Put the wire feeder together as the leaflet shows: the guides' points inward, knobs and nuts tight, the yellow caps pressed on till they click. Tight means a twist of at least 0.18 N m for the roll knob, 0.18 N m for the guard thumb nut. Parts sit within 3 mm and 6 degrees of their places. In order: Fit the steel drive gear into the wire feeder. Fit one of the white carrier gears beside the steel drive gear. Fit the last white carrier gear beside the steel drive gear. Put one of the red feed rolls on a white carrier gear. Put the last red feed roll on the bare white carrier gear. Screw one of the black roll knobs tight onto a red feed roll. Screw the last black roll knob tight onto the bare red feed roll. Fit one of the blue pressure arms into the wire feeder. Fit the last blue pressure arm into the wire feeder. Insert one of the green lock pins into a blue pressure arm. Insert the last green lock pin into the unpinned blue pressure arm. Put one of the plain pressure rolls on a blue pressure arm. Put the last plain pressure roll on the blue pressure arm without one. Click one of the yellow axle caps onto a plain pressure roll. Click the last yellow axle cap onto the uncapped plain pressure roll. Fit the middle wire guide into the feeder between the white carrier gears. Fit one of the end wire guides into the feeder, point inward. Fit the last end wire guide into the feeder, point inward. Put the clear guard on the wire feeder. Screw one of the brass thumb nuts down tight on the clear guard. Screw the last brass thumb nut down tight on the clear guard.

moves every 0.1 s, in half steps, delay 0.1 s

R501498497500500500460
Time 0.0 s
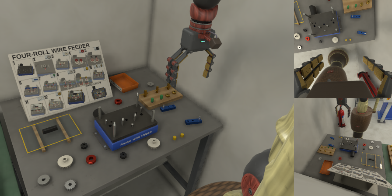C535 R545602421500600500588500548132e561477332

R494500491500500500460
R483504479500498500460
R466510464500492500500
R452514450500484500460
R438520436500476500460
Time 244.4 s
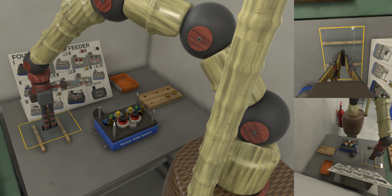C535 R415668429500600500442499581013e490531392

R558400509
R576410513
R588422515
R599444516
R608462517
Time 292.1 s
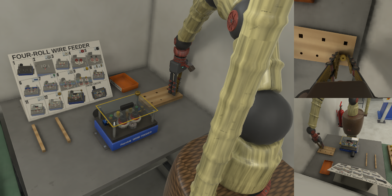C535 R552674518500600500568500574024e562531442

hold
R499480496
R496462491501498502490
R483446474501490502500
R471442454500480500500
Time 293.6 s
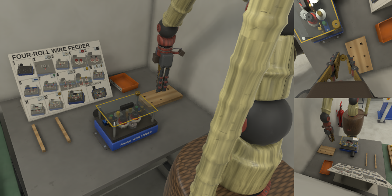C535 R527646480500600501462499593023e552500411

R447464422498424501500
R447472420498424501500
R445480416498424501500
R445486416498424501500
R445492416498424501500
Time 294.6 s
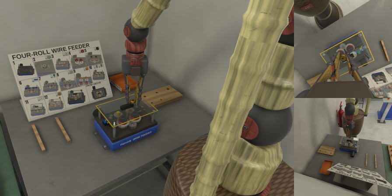C535 R497637437501600501403501477023e544489383

R448498418496448501500
R455502430498468501500
R468514452499484503500
R483526474
R494524490
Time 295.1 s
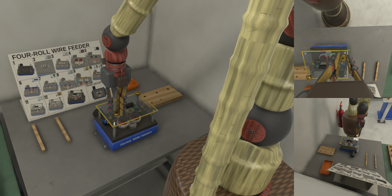C535 R483638417500600501420501440023e538489376

R499516498498500501500
R502506499
hold
hold
hold
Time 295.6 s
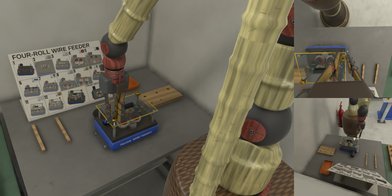C535 R482643416500600500420500440023e536491378

hold
hold
R504496500
R505496502
hold
hold
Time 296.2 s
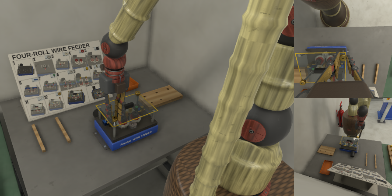C535 R483643416500600500420500440023e536491378

hold
R502500499
R502504499
R504506499
R504506499
R504506499
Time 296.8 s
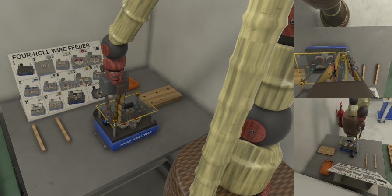C535 R483644416500600500420500440023e535491378

R502506499
R502506499
R502506499500508500500
R502502499501546502500
R502500499501586502500
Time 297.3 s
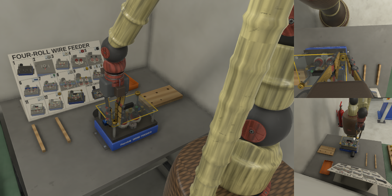C535 R483646416500600500417500445023e534492379

R502500499500606500500
R504500499500610500500
R504500499500612500500
R504500499500612500500
R504500499498612501500
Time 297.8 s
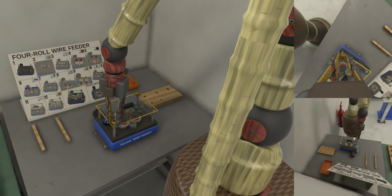C535 R483646416500600501408499539023e534492379

R504500499498612501500
R504500499500612500500
R504500499500610500500
R506500498500610500500
R505500496500612500500
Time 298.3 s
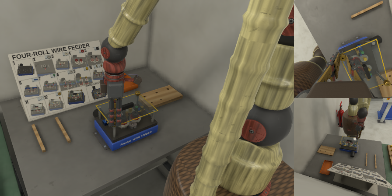C535 R483646417500600501485499599023e534492379

R505500496498612501500
R505500496498612501500
R503500497500612500500
R503500497500612500500
R503500497499610503500
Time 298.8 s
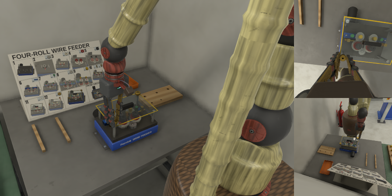C535 R483647417500600501577499564023e534492379

R503500497501610502500
R502500495500612500500
R500500496498612501500
R501500497499612503500
R501500497499612503500
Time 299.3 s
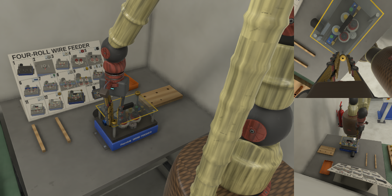C535 R483647417500600501594500467023e533492379

R501500497501612502500
R501500497501610502500
R501500497501610502500
R501500497499612503500
R501500497501612502500
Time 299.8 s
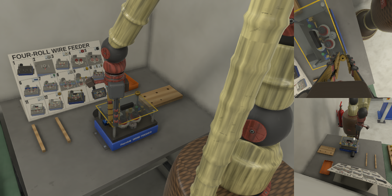C535 R483647416500600501521501402023e533492379

R501500497500604500500
R502498499500566500500
hold
R502498499
hold
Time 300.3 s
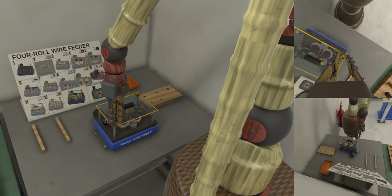C535 R483647416500600501462501408023e533492379

R502500499500502500510
R502500499500502500508
hold
R503498501501496502500
R503496501501486502500
R504494500500452500500
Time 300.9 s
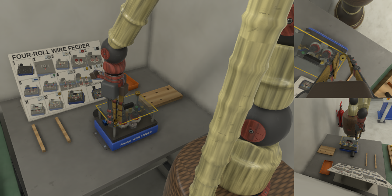C535 R483647417500600501464501407031e533493379

R504496499500414500500
R502496499500396500500
R504498499500392500500
R502496499500392500500
R504496499500392500500
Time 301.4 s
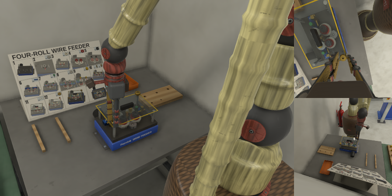C535 R483647416500600501544501410031e533492379

R502496499500392500500
R502498499500392500500
R502498499500394500500
R504496500500394500500
R504496500500392500500
